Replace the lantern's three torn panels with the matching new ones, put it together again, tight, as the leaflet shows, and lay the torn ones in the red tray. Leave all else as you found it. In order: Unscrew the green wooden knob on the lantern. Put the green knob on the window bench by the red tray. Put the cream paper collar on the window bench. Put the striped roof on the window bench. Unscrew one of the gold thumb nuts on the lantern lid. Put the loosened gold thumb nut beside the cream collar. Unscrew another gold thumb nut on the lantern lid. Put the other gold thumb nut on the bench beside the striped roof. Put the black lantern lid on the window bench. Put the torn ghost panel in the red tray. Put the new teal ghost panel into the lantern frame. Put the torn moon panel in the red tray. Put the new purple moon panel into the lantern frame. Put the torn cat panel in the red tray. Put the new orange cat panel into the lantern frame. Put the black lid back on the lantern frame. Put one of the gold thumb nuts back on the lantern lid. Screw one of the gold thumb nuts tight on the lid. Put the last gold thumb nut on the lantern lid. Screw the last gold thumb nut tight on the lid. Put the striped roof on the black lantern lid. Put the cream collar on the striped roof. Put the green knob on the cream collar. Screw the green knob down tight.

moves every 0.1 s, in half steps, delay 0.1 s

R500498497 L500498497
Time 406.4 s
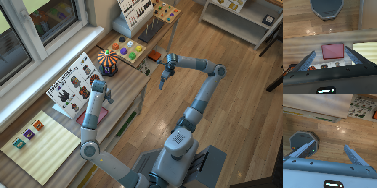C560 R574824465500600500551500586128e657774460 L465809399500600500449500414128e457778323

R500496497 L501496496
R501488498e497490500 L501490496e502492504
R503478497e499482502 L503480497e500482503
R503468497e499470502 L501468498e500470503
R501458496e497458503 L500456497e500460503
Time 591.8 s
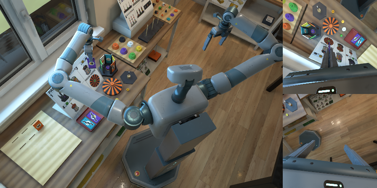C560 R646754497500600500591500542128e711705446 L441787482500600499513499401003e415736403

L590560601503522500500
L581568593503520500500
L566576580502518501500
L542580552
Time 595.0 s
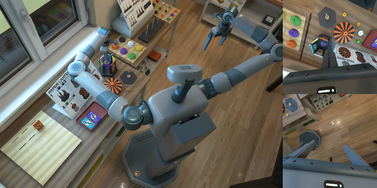C560 R646754497500600500591500542128e711705446 L461816507500600500495500400003e431750427

hold
L498520499
L498544499
L498564499
L498570499
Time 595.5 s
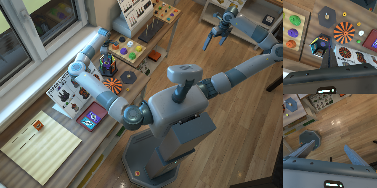C560 R646754497500600500591500542128e711705446 L461819507500600500495500400003e431751427

L498572496
L500572494
L501566496
L500556497
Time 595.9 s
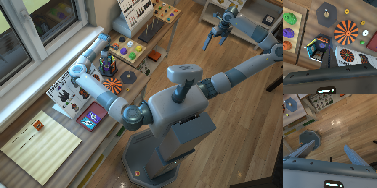C560 R646754497500600500591500542128e711705446 L461831507500600500495500400003e432758427

L500544497
L500532497
hold
hold
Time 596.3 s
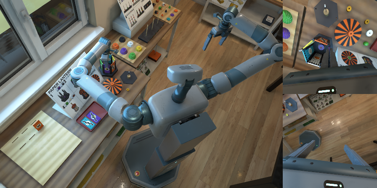C560 R646754497500600500591500542128e711705446 L461839507500600500495500400003e432762427

L500502497
hold
hold
L500502497500500500515
hold
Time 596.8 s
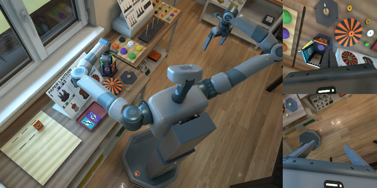C560 R646754497500600500591500542128e711705446 L462840507500600500495500400003e433762427

hold
hold
hold
hold
hold
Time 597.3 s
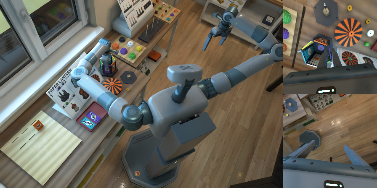C560 R646754497500600500591500542128e711705446 L462840507500600500495500400018e433763427

hold
L498464499
L500430497500498500500
L504410498500486500500
L510414501500474500500
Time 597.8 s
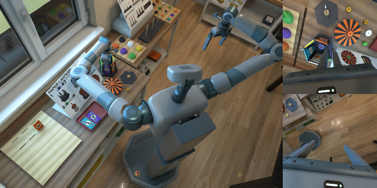C560 R646754497500600500591500542128e711705446 L462834507500600500496500400018e432760427

L513436503500462500500
L517460504500456500504
L518478507500452500500
L519488508500450500500
